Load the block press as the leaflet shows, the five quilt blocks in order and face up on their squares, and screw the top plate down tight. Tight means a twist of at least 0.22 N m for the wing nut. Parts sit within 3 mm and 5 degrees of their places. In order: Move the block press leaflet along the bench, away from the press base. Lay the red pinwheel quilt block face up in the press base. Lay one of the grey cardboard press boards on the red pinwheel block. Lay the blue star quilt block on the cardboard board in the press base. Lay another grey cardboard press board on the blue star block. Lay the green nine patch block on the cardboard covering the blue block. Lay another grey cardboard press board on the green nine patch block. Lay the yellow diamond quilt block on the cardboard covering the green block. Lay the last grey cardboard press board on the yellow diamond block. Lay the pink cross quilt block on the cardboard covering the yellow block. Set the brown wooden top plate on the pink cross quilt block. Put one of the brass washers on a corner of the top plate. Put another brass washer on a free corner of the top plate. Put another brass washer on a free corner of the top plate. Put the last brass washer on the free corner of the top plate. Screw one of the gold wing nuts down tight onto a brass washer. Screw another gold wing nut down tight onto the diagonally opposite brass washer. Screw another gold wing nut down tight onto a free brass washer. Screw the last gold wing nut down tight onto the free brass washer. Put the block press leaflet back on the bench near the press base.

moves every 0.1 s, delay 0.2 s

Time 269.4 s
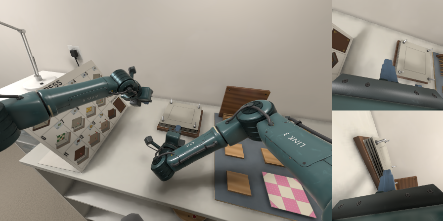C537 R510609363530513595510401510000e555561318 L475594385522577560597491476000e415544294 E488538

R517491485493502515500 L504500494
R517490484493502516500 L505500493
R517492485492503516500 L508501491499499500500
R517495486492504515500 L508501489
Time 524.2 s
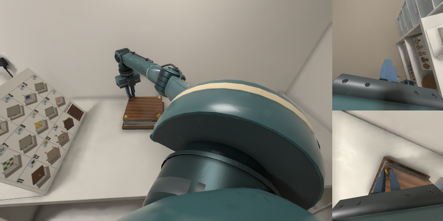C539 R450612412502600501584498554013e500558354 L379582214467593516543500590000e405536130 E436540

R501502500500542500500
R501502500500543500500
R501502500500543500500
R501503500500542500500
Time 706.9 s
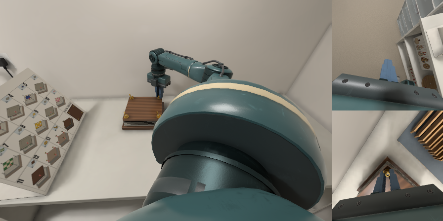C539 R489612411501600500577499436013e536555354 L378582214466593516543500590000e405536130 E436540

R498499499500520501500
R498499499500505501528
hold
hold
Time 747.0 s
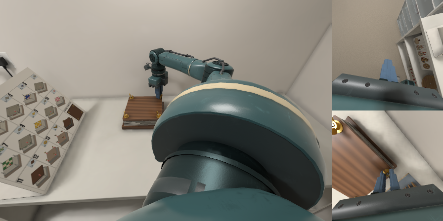C539 R487612412501600501552499585012e536553354 L378581214466593516543500590000e405536130 E436540

R499500500500504500500
R499500500500504500500
R499500500500504500500
R499500500500504500500
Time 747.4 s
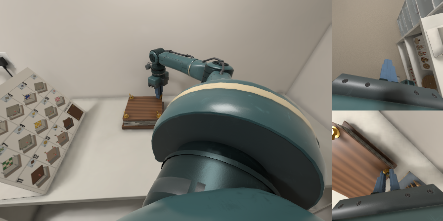C539 R487612412501600501559499581012e536553354 L378581214466593516543500590000e405536130 E436540

R499500500500503500500
R499500500500503500500
R499500500500504500500
R499500500500504500500
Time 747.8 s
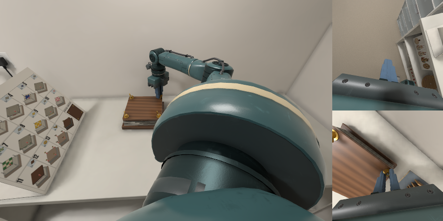C539 R487612412501600500562499578012e536553354 L378581214466593516543500590000e405536130 E436540

R499500500500504500500
R499500500500504500500
R499500500500505500500
R499500500500507500500
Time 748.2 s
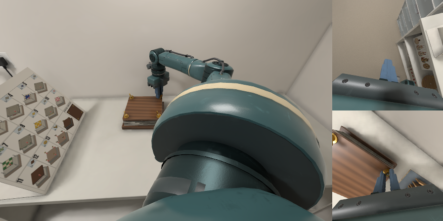C539 R487612412501600500566499575012e536553354 L378581214466593516543500590000e405536130 E436540

R499500500500509500500
R499500500500510500500
R499500500500510500500
R500500500501510500500
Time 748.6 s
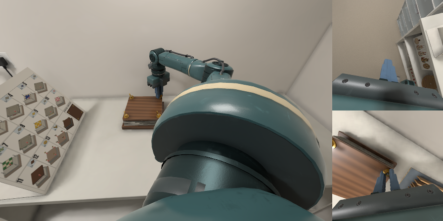C539 R488612412501600500573499568012e536553354 L378581214466593516543500590000e405536130 E436540

R500500500501510500500
R500500500500511500500
R499500499500511500500
R499500499500510500500
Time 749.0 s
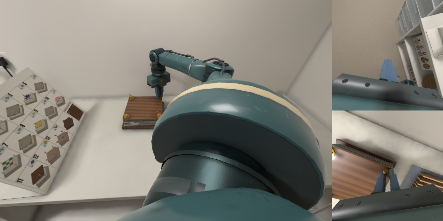C539 R488612412501600501582499557012e537553354 L378581214467593516543500590000e405536130 E436540

R499500499500510500500
R500500500500510500500
R500500500500510500500
R500500500500510500500
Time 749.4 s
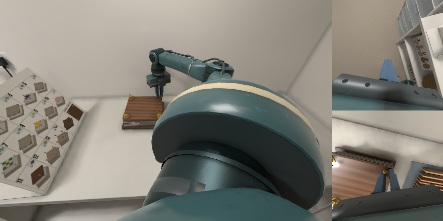C539 R488612412501600501589499545012e537553354 L378581214466593516543500590000e405536130 E436540

R499500499500511500500
R499499499500511500500
R500500500500500500500
hold
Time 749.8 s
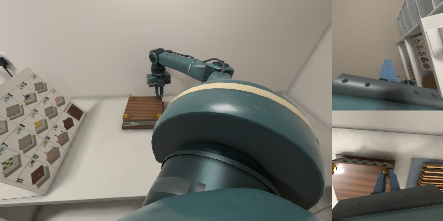C539 R488612412501600501595499532012e537554354 L378581214466593516543500590000e405536130 E436540

hold
hold
hold
R500500500500499500516
hold
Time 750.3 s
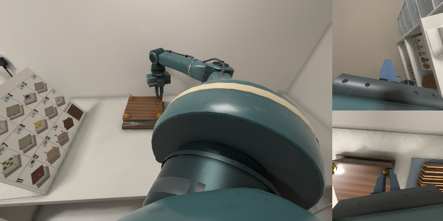C539 R488612412501600501594499533012e537554354 L378581214467593516543500590000e405536130 E436540

R500500500500500500500
hold
hold
hold
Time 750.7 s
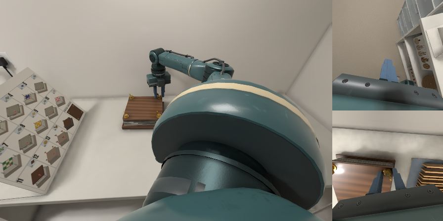C539 R488612412501600501594499534028e537554354 L379581214467593516543500590000e405536130 E436540

R500497500
R500494499500500500540
R500488499500500500540
R500484498500500500540 L500499499
R497480495500500500540 L500497498
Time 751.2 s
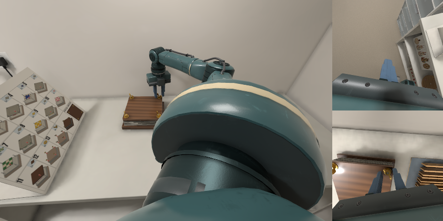C539 R488610412501600501594499534033e537553354 L379581214467593516543500590000e405536130 E436540

R494478490500500500540 L499494495
R489477481500500500540 L498490492
R485477473500500500540 L498486489500500500540
R483479469500500500536 L499484488500500499540
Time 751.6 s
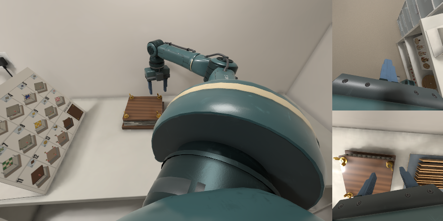C539 R486602409501600501594499534069e538550354 L378580213466593516543500590000e406536129 E436540

R482481467 L499483489501500498540
R481485465 L499483490502499497540
R480488463499500500500 L499483489503499496532
R478491460 L499482488504499495500
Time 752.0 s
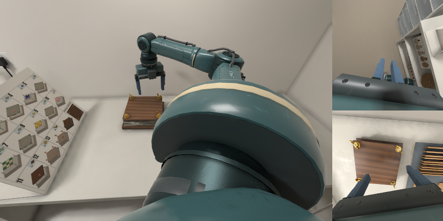C539 R479593395501600502594498534105e541546354 L378573208468593517543498590023e409534126 E436540

R476493458 L499483489504499493500
R476494458 L499483489504498493500
R478495460 L499483490504498493500
R478495459499500500500 L500482489505499493500
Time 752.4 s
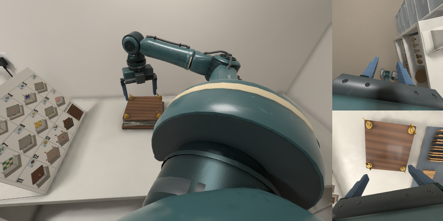C539 R469589378501600501594498534110e539548354 L377565203476595522541489591051e412534122 E436540

R477496457e479509503 L501482488505499493500
R477496457e478502504 L500483489505498493500
R478496459e476501504 L500484489504498493500
R479497463e475502503 L500485490504499493500
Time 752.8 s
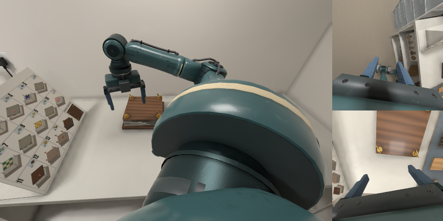C539 R459587360501600501594498533110e531554355 L377557198485595529537479590051e415533119 E436540

R480497468e477499502 L500486492504499494500
R486498477 L500491494503499496500
R493499486e491498501 L500495496
R497500494 L500498499500500499500
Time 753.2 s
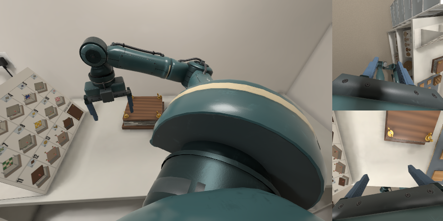C539 R451586345501600501594498533110e521554357 L378551194493594534533470589051e417533118 E436540

hold
hold
hold
hold
L500500500 B500501496
